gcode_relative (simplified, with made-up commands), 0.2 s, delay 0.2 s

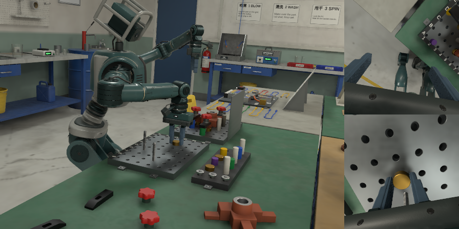R 289 -371 40, 0 0 -100, -88 48 0, 31. L 425 225 263, 0 0 -100, 0 -100 0, 110. Base. Camera 139 -1678 467, 9 97 -24, 99 -8 7

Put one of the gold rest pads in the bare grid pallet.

T1 G91 G1 X0.0 Y0.0 Z2.0 A0.0 B0.0 C0.0 S0.5
